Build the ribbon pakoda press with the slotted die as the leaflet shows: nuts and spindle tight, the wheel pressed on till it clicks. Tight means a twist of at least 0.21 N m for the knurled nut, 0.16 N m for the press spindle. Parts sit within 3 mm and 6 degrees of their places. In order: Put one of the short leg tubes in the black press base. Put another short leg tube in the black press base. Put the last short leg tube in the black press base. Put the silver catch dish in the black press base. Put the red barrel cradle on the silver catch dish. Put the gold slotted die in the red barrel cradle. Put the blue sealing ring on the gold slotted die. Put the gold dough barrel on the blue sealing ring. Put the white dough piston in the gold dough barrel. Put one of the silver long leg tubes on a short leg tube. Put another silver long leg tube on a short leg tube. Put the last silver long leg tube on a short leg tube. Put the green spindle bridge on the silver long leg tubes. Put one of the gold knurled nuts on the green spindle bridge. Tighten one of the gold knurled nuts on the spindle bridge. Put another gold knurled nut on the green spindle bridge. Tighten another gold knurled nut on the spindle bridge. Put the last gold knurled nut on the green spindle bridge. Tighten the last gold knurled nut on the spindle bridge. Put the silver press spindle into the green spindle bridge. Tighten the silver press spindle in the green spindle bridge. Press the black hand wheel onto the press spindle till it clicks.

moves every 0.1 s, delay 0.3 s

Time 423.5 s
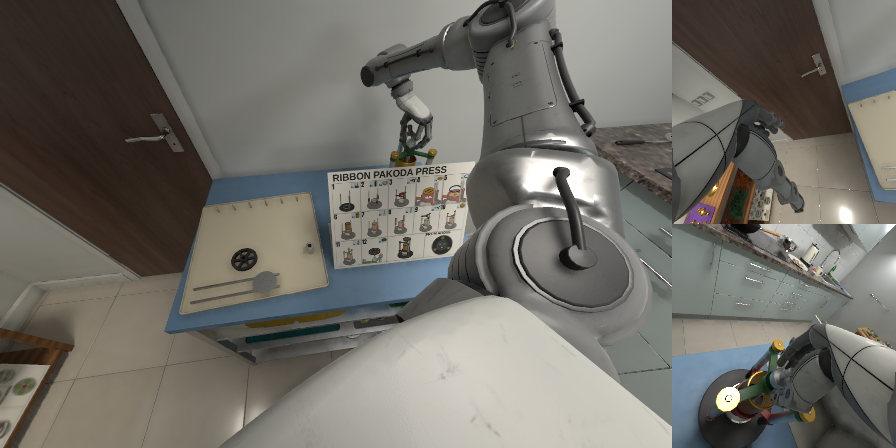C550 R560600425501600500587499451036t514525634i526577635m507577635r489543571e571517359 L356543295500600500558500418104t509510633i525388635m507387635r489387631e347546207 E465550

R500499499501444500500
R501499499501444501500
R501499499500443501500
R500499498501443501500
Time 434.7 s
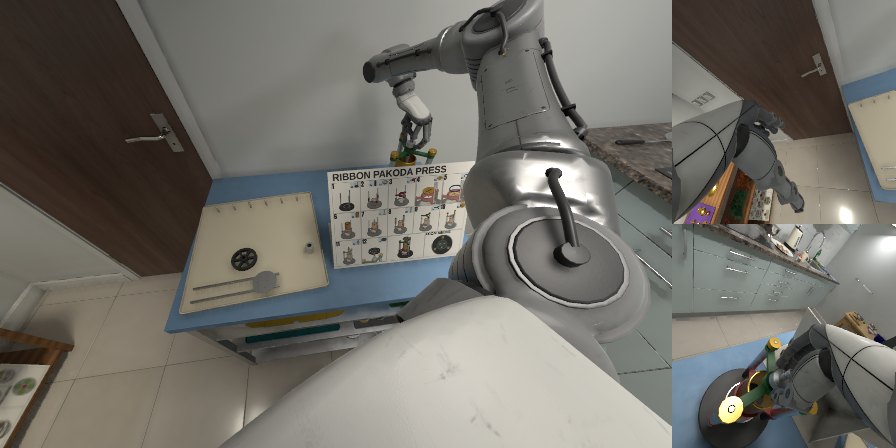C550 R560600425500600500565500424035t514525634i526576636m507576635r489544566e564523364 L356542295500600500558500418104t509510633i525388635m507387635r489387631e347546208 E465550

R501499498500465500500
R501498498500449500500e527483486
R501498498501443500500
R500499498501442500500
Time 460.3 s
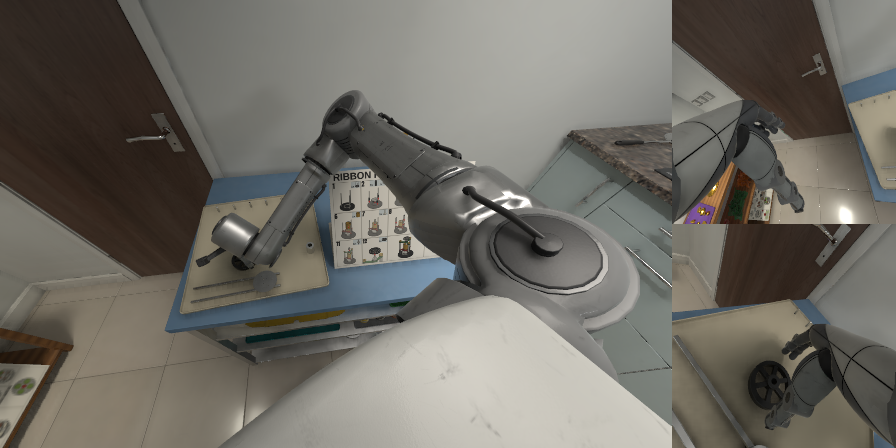C550 R424650345500600500444500583095t510496634i526607635m507606635r489543571e507558363 L357542295500600500558500418104t509510633i525388635m507387635r489387631e348546208 E465550

hold
Ri500498500m500499500
Rt501503500i500495500m500495500
Ri500495500
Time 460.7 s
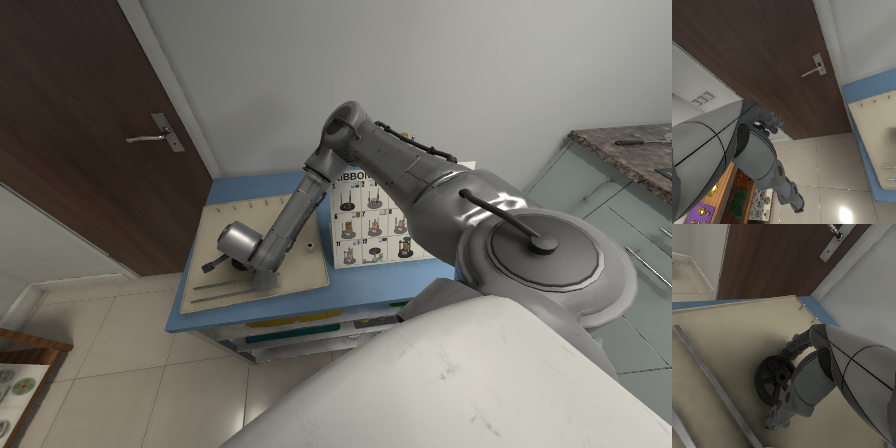C550 R423653345499600500444500583095t510496634i526607635m507606635r489543571e506560363 L357543295500600500558500418104t509510633i525388635m507387635r489387631e348546208 E465550

Rt501503500i500495500m500495500
Rt501503500i500495500m500495500
Rt501503500i500495500m500495500
Rt501503500i500495500m500495500
Rt501503500i500495500m500495500
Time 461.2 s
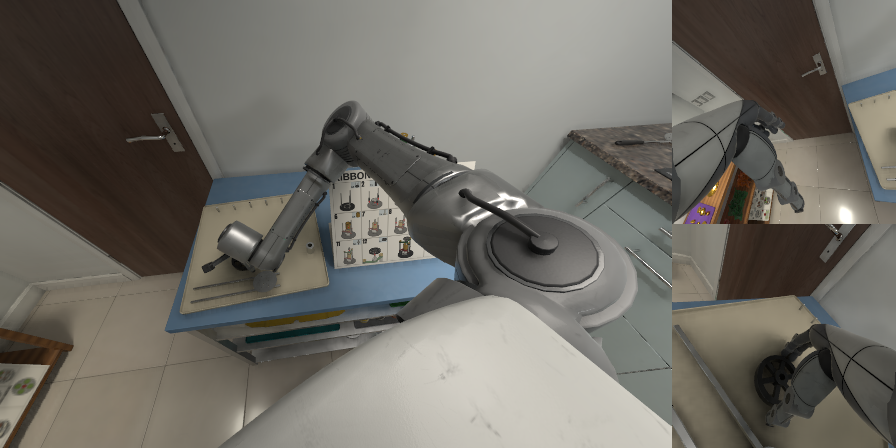C550 R423653345499600500444500583085t510499634i526600635m507601635r489543571e506560363 L357543295500600500558500418104t509510633i525388635m507387635r489387631e348546208 E465550

Rt501503500i500495500m500495500
Rt501503500i500495500m500495500
Rt500502500i500499500m500499500
Rt500510500i499497500m500497499r500501498
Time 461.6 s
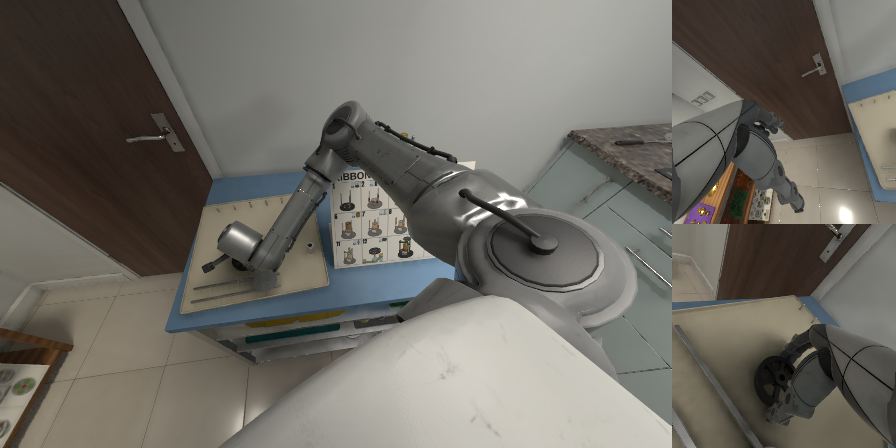C550 R423653345499600500444500583076t511503634i526595635m507595635r489543571e506560363 L357543295500600500558500418104t509510633i525388635m507387635r489387631e348546208 E465550

Rt501517500i499494500m499494499r500500497
Rt501519500i499492500m499492499r500500497
Rt501519500i499489500m500490499r500500497
R501498500t501518500r500500497
R501490500t500518500r500500497
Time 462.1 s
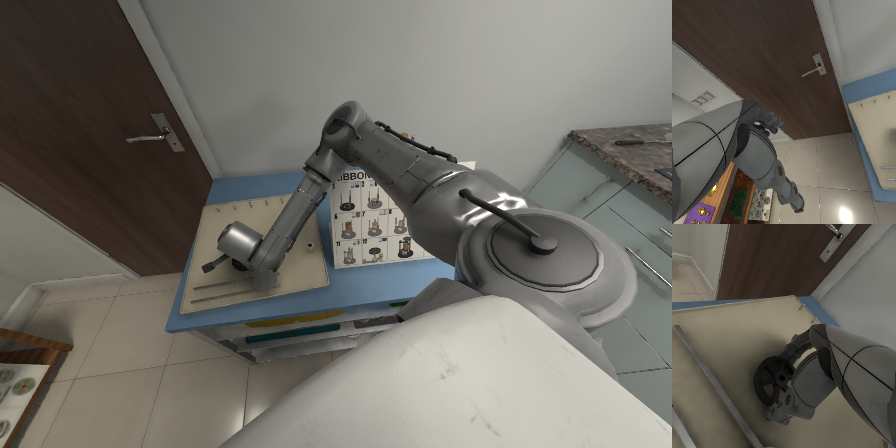C550 R423653345499600500444500583073t511504634i525593635m507593635r489544569e506560363 L357543295500600500558500418104t509510633i525388635m507387635r489387631e348546208 E465550

R501479500t500519500r500500497
R501466500t500519500r500501497
R501455500t500520500r500501497e503466504
R501444500t500520500r500501497e504456504
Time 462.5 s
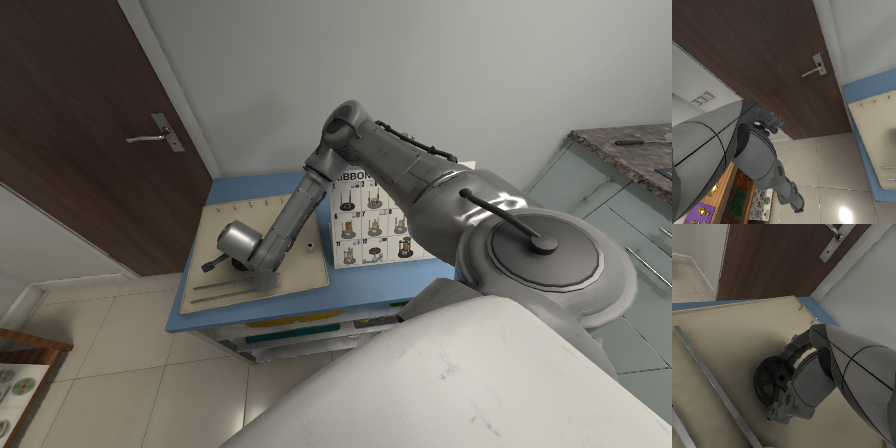C550 R423651345499600500444500583072t511504634i526592636m507592635r489544565e507557363 L357543295500600500558500418104t509510633i525388635m507387635r489387631e348546208 E465550

R501437500t500520500r500501498e506451502
R501434499t500519500e506451499
R501433500t500519499r500502499e508453497
R503433501t500519499e512454496
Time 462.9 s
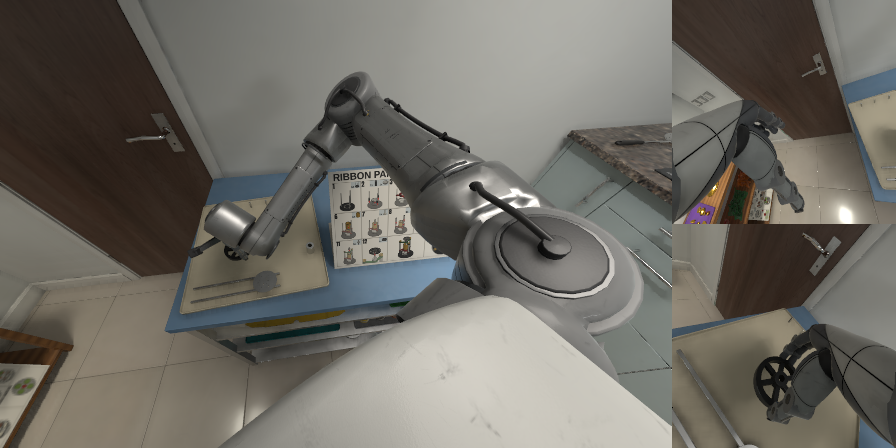C550 R423631345499600500444499583072t511504634i526592636m507592635r489545562e509540365 L357543295500600500558500418104t509510633i525388635m507387635r489387631e348546208 E465550

R507435504t500519499e516454494
R521443511t500519500e532459497
R536453520500501499500t500519500
R548468527t500519500
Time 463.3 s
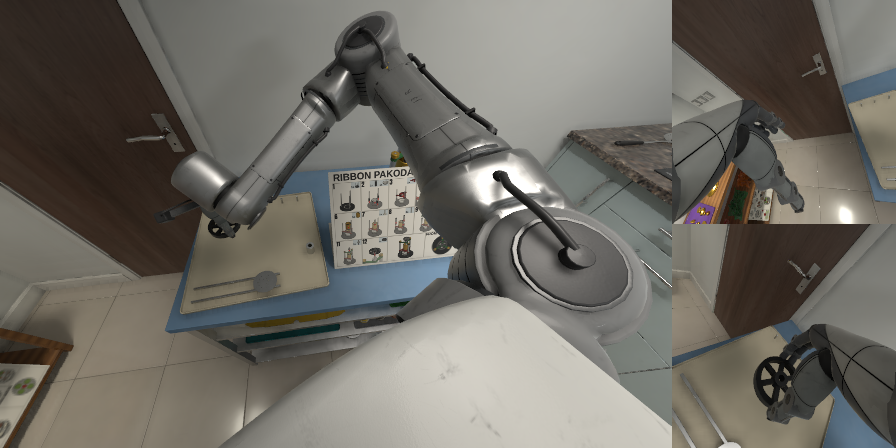C550 R424603346499600500444499583072t511504634i526592636m507592635r489547560e515520364 L357543295500600500558500418104t509510633i525388635m507387635r489387631e348546208 E465550

R554481531t500520500
R557491533500501500500t500520500e566497498
R558496533t500520499e566499493
R558497533500502499500t500519499
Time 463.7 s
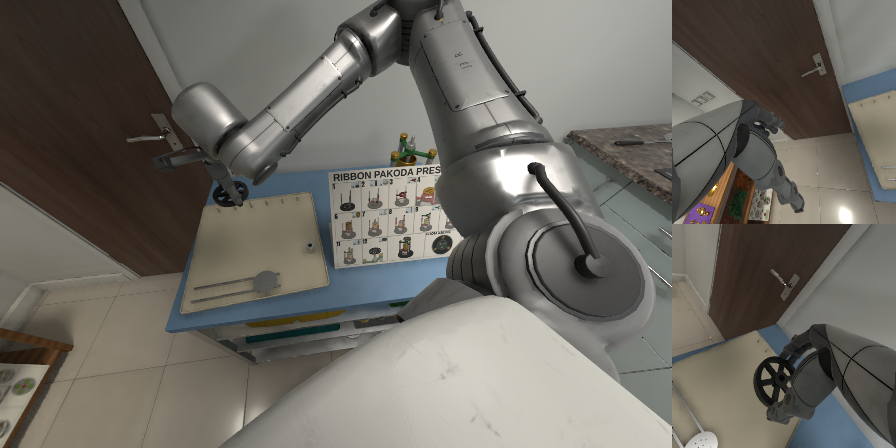C550 R439586355499600500445499584072t511504634i526592636m507592635r489547560e539512364 L357543295500600500558500418104t509510633i525388635m507387635r489387631e348546208 E465550

R558497533t500519499
R558497532t500519500
R558498533500502500500t499519500
R557497533t499519500e550502474
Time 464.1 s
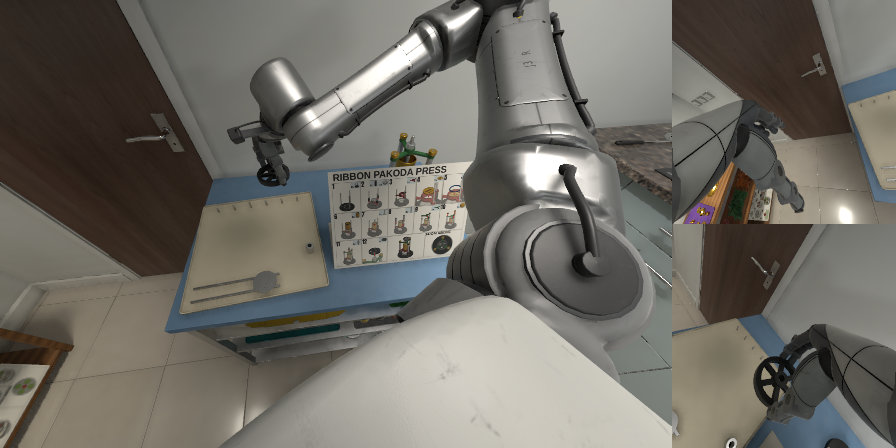C550 R463584369499600501447499585072t511504634i526592636m507592635r489547560e568512359 L356543295500600500558500418104t509510633i525388635m507387635r489387631e347546208 E465550

R557497532500502499500t499520499i500491499
R556496531t499520499
R557497532500502499500t499520499
R557497532t499519499
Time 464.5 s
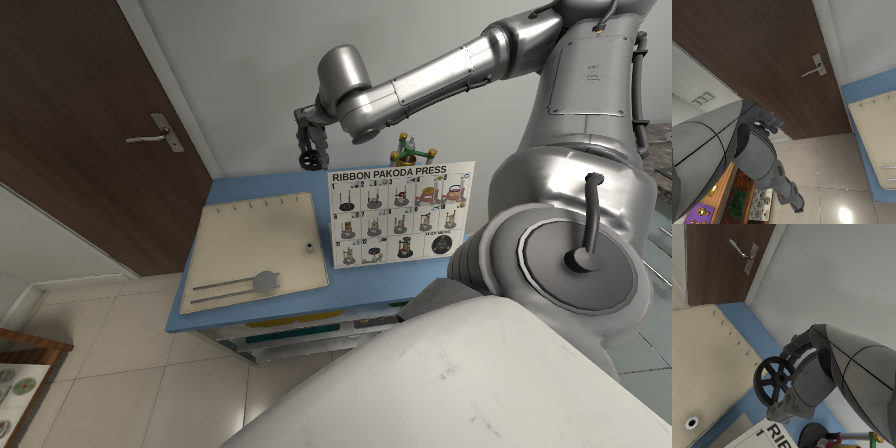C550 R488583383499600500448499585072t511504634i526592636m507592635r489547560e591514348 L356543295500600500558500418104t509510633i525388635m507387635r489387631e347546208 E465550

R556497532t499519499
R556497532500502500500t499519499
R556496532t499519500
R557497531t499519500
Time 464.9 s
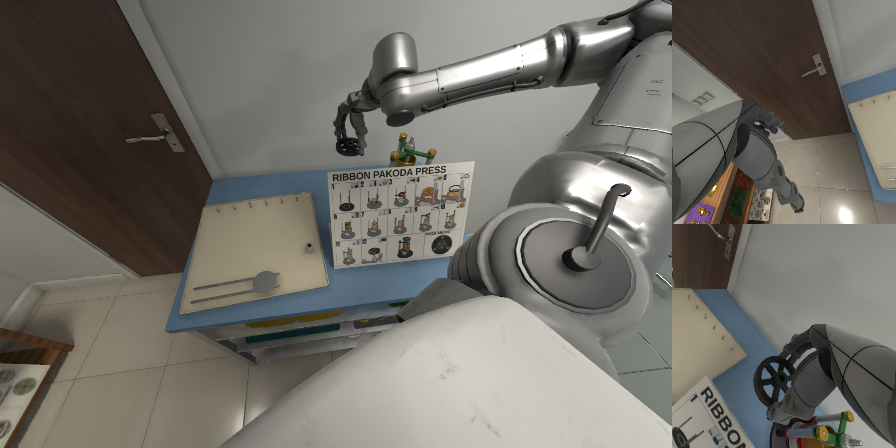C550 R512583398500600500450500586072t511504634i526592635m507592635r489547560e606516336 L356543296500600500558500418104t509510633i525388635m507387635r489387631e347546208 E465550

R556497531501501499500t499519500
R555498531t499520499i499491500
R552499529t499520499
R544502525501501500500t499519499
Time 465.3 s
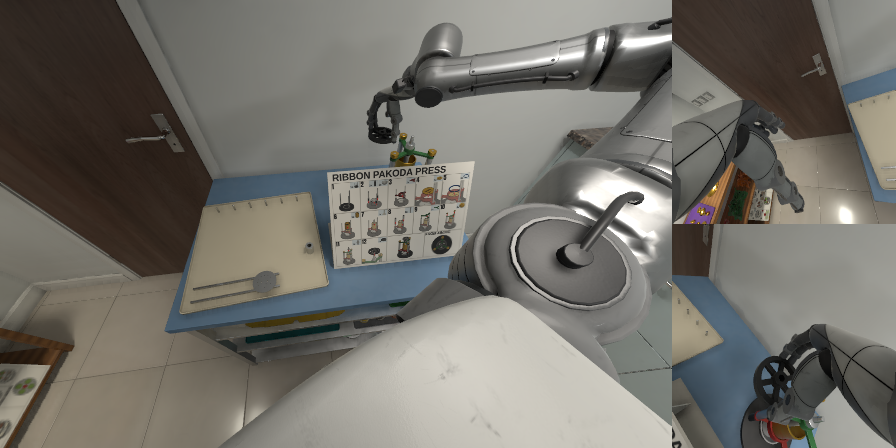C550 R536582412500600499451500587072t511504634i526592635m507592635r489547560e613517328 L356543296500600500558500418104t509510633i525388635m507387635r489387631e347546208 E465550

R534507519t499519500
R519511510t499519500
R507513502t499519500
R500508498t499519499
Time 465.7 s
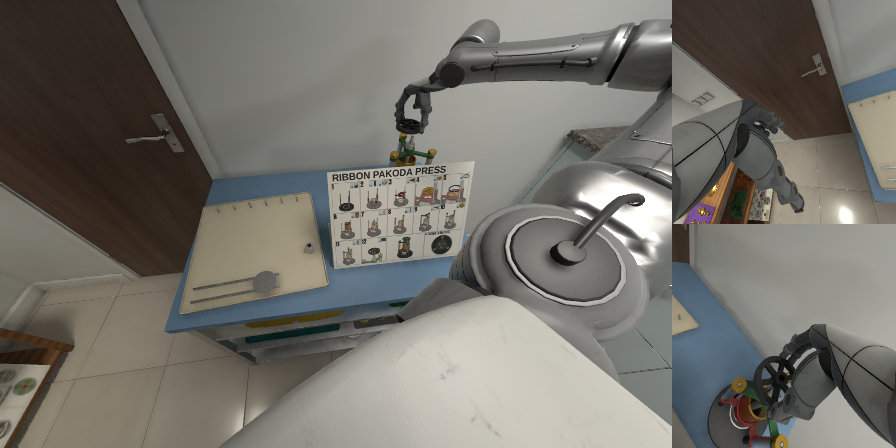C550 R557583424499600500452500588072t511504634i526593635m507593635r489547560e614518327 L356543296500600500558500418104t509510633i525388635m507387635r489387631e347546208 E465550

Rt499519499
Rt499519499
Rt499519500
Rt499519500
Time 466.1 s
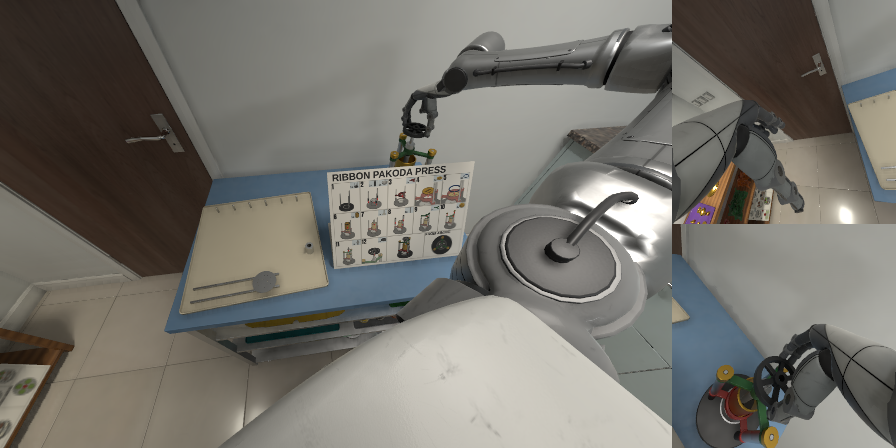C550 R560588426500600500452500588072t511504634i526593635m507592635r489547560e614518327 L356543296500600500558500418104t509510633i525388635m507387635r489387631e347546208 E465550

Rt499519500
Rt499519499
R499498497t499519499
Rt500519499
Rt499519500
Rt499519500
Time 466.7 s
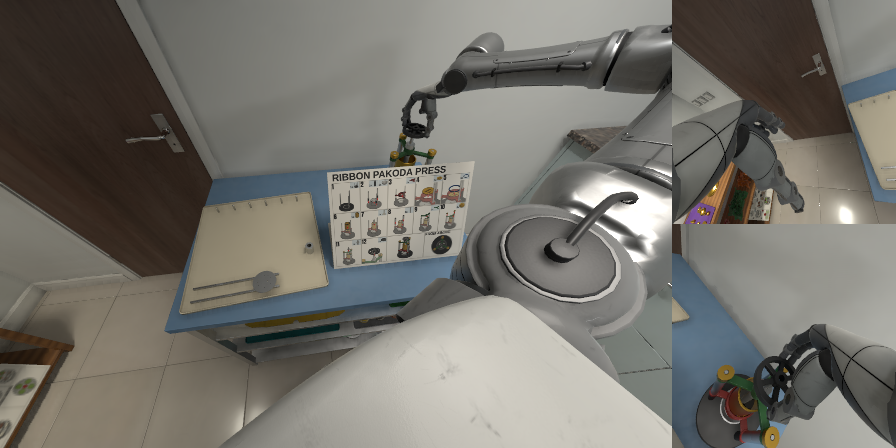C550 R560588426500600500452500588072t511504634i526592635m507592635r489547560e614518327 L356543296500600500558500418104t509510633i525388635m507387635r489387631e347546208 E465550

Rt500519500
R499500499t500519499
R499502499t500519499
R500504499499501500500t500519499
R500504499t500519500
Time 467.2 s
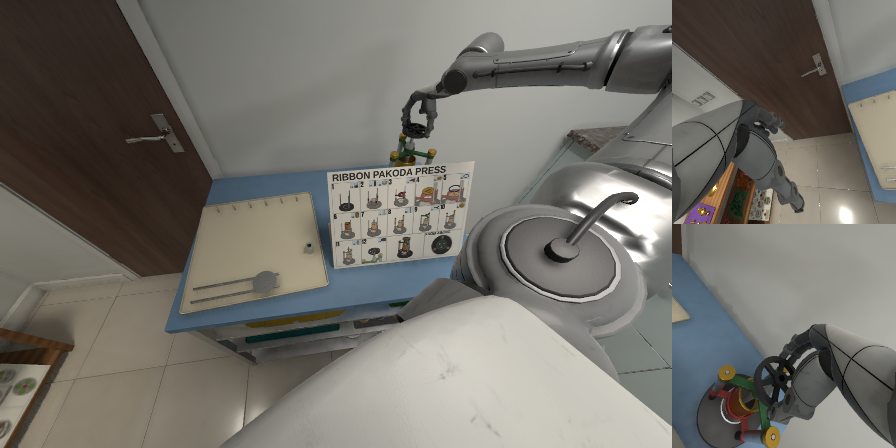C550 R560587426500600500452500588072t511504634i526592635m507592635r489547560e614518327 L356543296500600500558500418104t509510633i525388635m507387635r489387631e347546208 E465550

R500504499t500519500
R500504499t500519500
R500503499t500519500
R500503499t500519500
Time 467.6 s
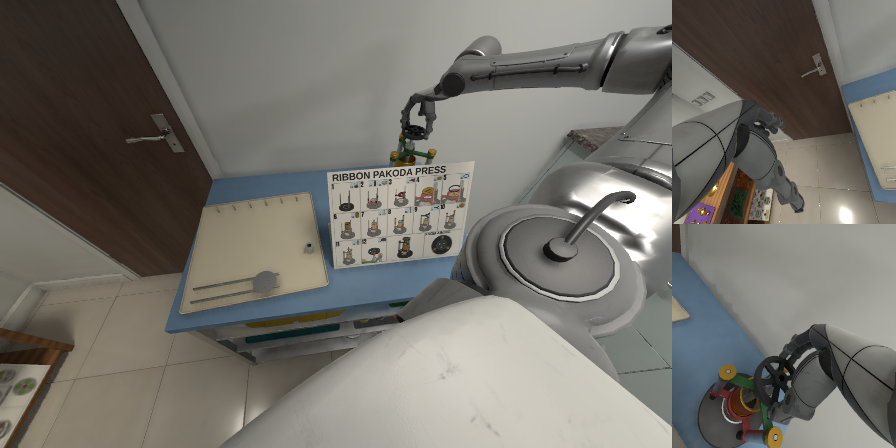C550 R559590426500600499453501588072t511504634i526592635m507592635r489547560e613518328 L356543296500600500558500418104t509510633i525388635m507387635r489387631e347546208 E465550

R500504498t500519499
R500505498t500519499i498490500
R500504498t500519499
R500503498t500519500
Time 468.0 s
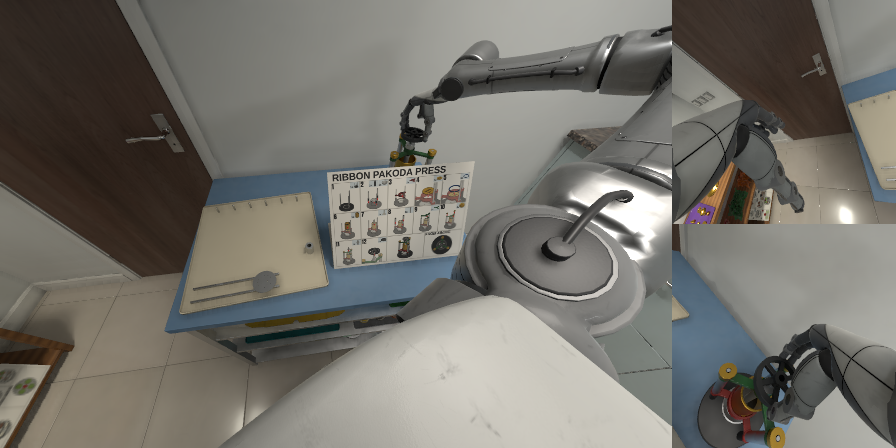C550 R559592426500600499453500588072t511504634i526593635m507593635r489547560e613518329 L356543296500600500558500418104t509510633i525388635m507387635r489387631e347546208 E465550

R500503498t499519500
R500504498t499519500
Rt499519500
Rt499519500
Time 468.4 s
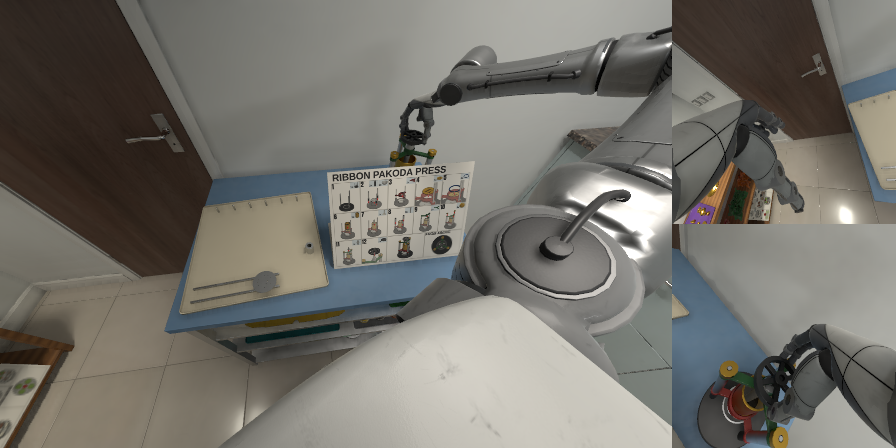C550 R560594426500600500453500588072t511505634i525593635m507593635r489547560e613519329 L356543296500600500558500418104t509510633i525388635m507387635r489387631e347546208 E465550

Rt499519499
Rt499519499
Rt499519499
R500501498t499519500
R500499498t499519500
R500498498t499519500
R500497498t499519499
Rt499519499i500490500
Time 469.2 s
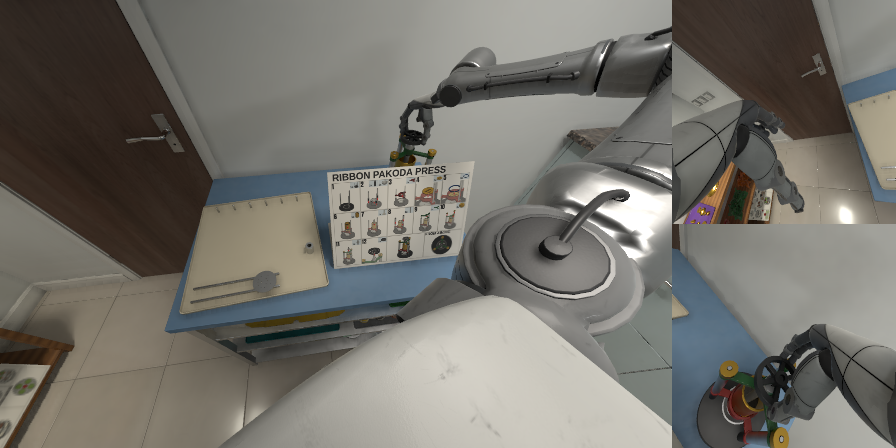C550 R559594426500600500453500588072t511505634i525593635m507593635r489547560e613519329 L356543296500600500558500418104t509510633i525388635m507387635r489387631e347546208 E465550

Rt499519499
Rt498519499
Rt498518500
Rt499512500i499493500m500494499
Rt500503500i500498500m500498500
Rt500499500i500501500m500501500
hold
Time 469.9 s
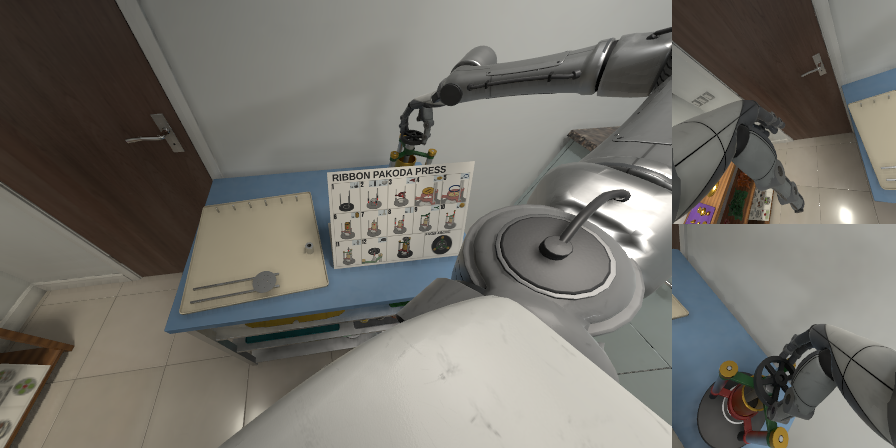C550 R560594426500600500453500588075t511503634i526594635m507594635r489547560e613519329 L356543296500600500558500418104t509510633i525388635m507387635r489387631e347546208 E465550

Rt500499500i500501500m500501500
Ri500501500m500501500
Rt499497500i500504500m500503500
Rt499494500i500509500m500510500r500498504
Rt499494500r500499505
Rt500497500i499505500m500506500r500499506
R500496498r500499506
R500487498t500501500r500499505
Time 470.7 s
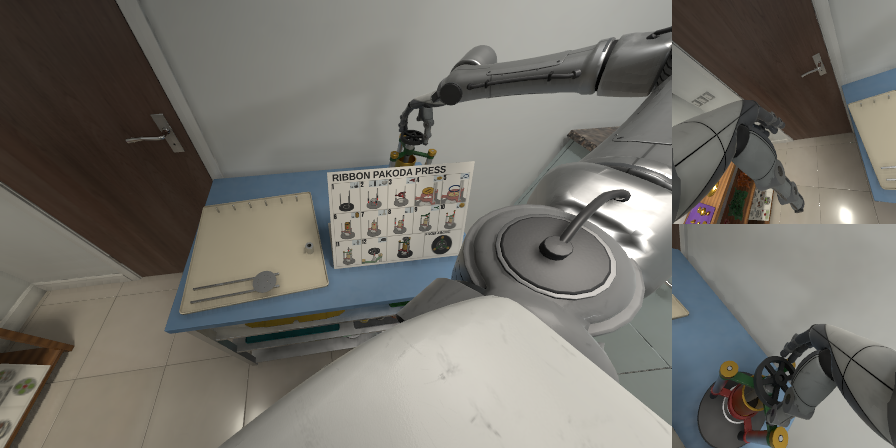C550 R559593426500600499453500588090t510497634i526603636m507603636r489545564e613519329 L356543296500600500558500418104t509510633i525388635m507387635r489387631e347546208 E465550

R499478495t500497500i500504500m500504500r500498504
R498473484
R496472470
R494476456
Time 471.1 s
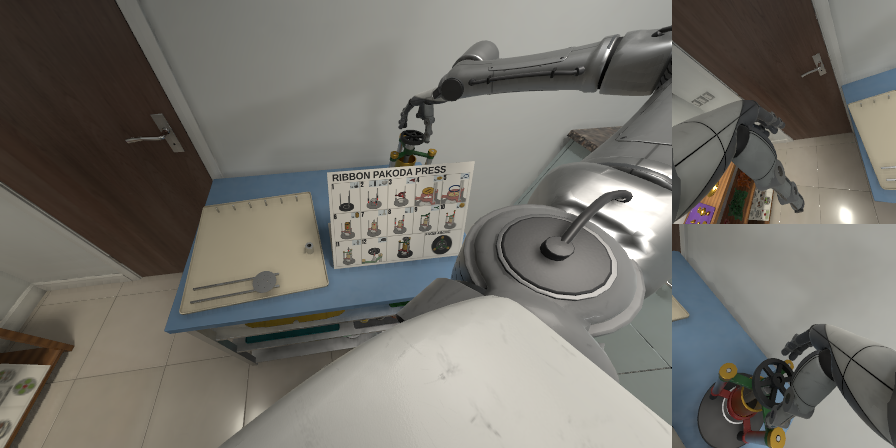C550 R559589425500600500453500588093t510496634i525605636m507605636r489544570e613518327 L356543296500600500558500418104t509510633i525388635m507387635r489387631e347546208 E465550

R493481448
R493486452
R494490462e511503478
R495493473e508505485
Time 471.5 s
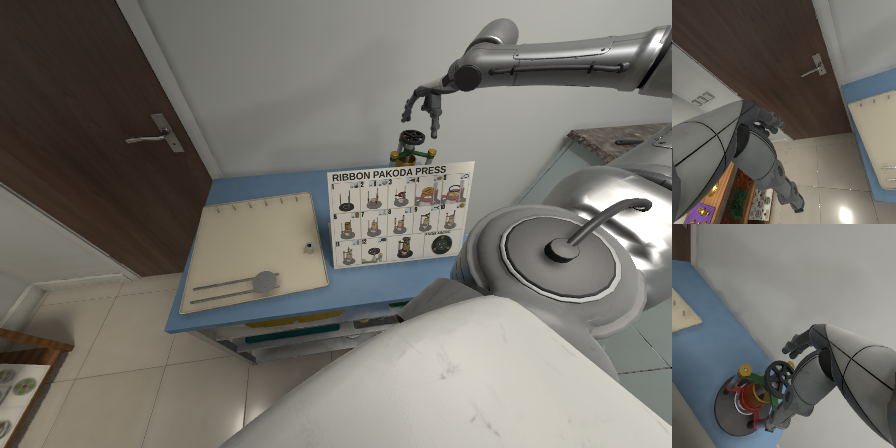C550 R557579409500600500453500588099t509494634i526608635m507608636r489543571e621517315 L356543296500600500558500418104t509510633i525388635m507387635r489387631e347546208 E465550

R497496482
R499498491
R500499496
hold
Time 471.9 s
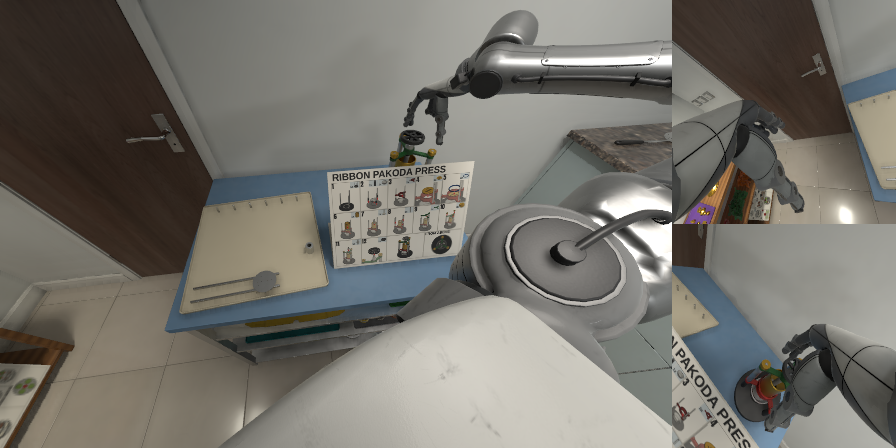C550 R555576397500600500453500588099t509494634i526608635m507608636r489543571e625518307 L356543296500600500558500418104t509510633i525388635m507387635r489387631e347546208 E465550

hold
hold
hold
hold
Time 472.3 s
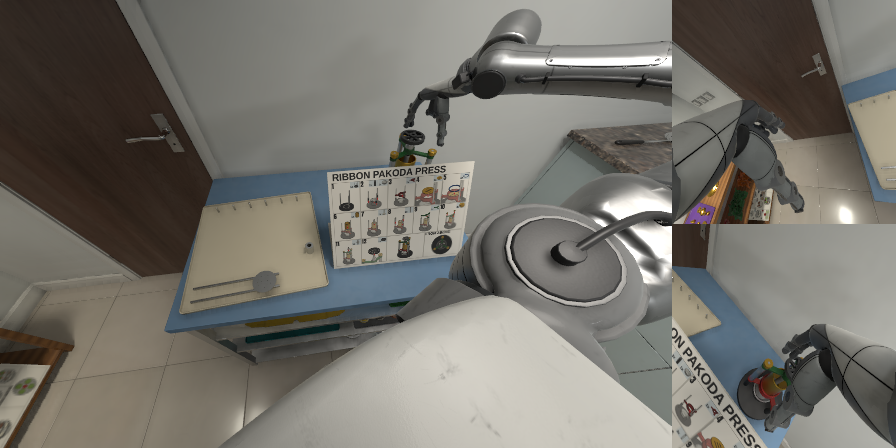C550 R555576397500600500453500588099t509494634i526608635m507608636r489543571e625518307 L356543296500600500558500418104t509510633i525388635m507387635r489387631e347546208 E465550

hold
hold
hold
hold
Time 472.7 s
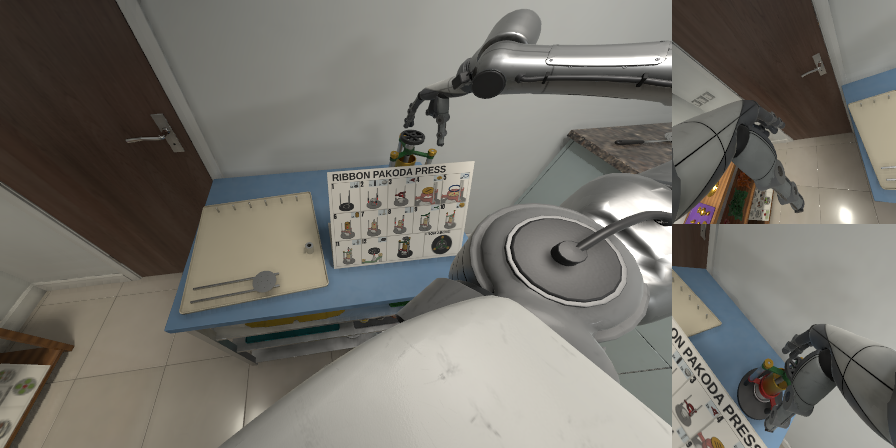C550 R555576397500600499453500588099t509494634i526608635m507608636r489543571e625518307 L356543296500600500558500418104t509510633i525388635m507387635r489387631e347546208 E465550

done
